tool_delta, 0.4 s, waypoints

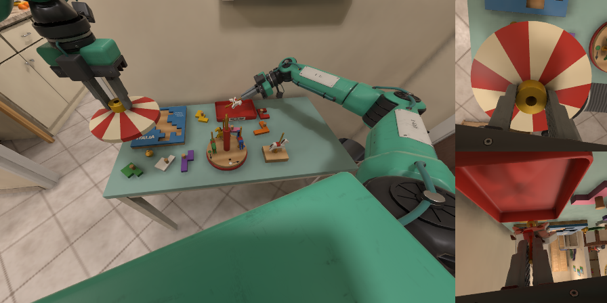R 77 418 627, -84 53 -10, 17 9 -98, 5. L -259 219 303, 0 100 0, 100 0 3, 34. Camera 516, 0 81 59, 100 0 0

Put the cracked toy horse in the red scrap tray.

R514498511511491517495 L500500500500500500490
